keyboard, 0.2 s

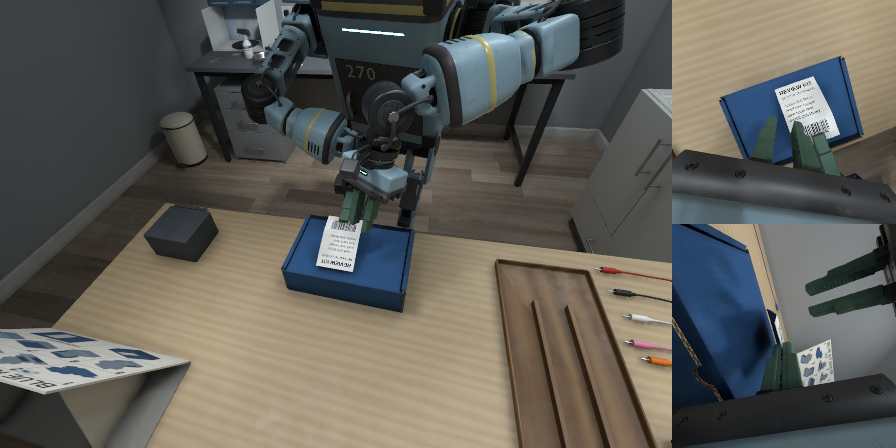R -12 473 500, -27 17 -95, -5 -99 -16, 0. L 20 424 439, -21 96 -18, -68 -1 74, 20. Base. Camera 602, -5 70 72, 100 7 0

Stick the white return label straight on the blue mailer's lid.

R> f10 w2 L> a27 f20 s19 k1 e2 j1
